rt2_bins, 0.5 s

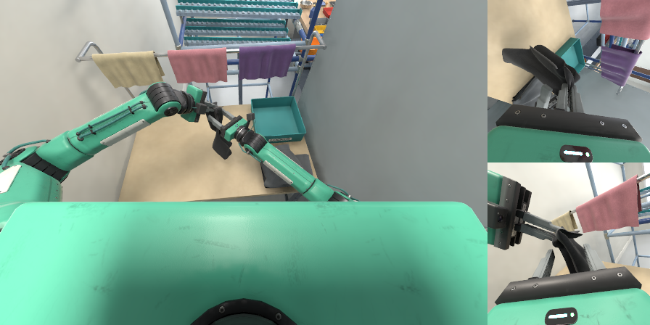R 612 113 392, 63 76 13, 77 -61 -19, 60. L 613 129 433, 57 -47 -67, 55 -39 74, 5. Base. Head 0 62. Camera 120 2 900, 47 0 -88, 0 -100 0

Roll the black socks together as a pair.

0 128 128 128 128 128 128 117 115 112 125 128 128 128 247 128 128 128 128 128
